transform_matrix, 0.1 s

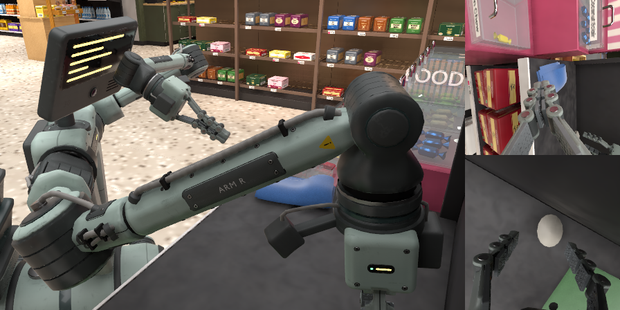R 439 -695 1018, 12 -5 -99, -48 -88 -2, 78. L 405 -146 1042, 74 -39 -54, 48 -25 84, 0. Camera 243 -920 1350, 21 89 -41, 97 -24 -1
right matrix: 0.869 -0.482 0.116 0.439 -0.480 -0.876 -0.046 -0.695 0.124 -0.016 -0.992 1.018; gripper: 0.078
left matrix: 0.468 0.481 0.741 0.405 0.884 -0.255 -0.392 -0.146 0.000 0.839 -0.544 1.042; gripper: 0.000

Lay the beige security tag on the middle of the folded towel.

right matrix: 0.868 -0.482 0.121 0.440 -0.478 -0.876 -0.064 -0.714 0.137 -0.002 -0.991 1.018
